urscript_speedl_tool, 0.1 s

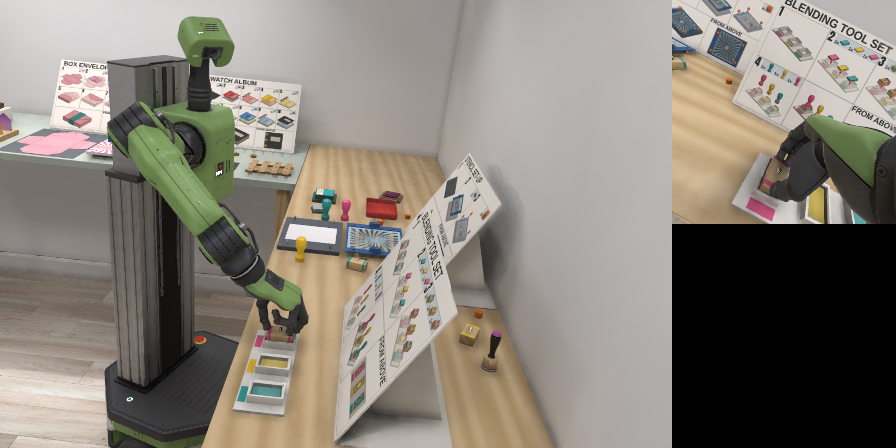R -49 623 955, 1 98 17, 100 0 -5, 30, tips 14 21 126, 24 67 125, 6 65 125, -10 40 66. Base. Camera 675, 4 39 92, 100 -10 0

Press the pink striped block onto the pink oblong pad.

speedl(in_tool([0.037, 0.002, -0.105, 0.08, 0.31, -0.02]), a=5)
rq_move(126)
set_thumb([0.002, -0.075, -0.001])
set_index([0.000, 0.079, 0.000])
set_middle([-0.002, 0.099, -0.016])
set_ring([0.000, 0.000, 0.000])
set_base([0.000, 0.000, 0.00])
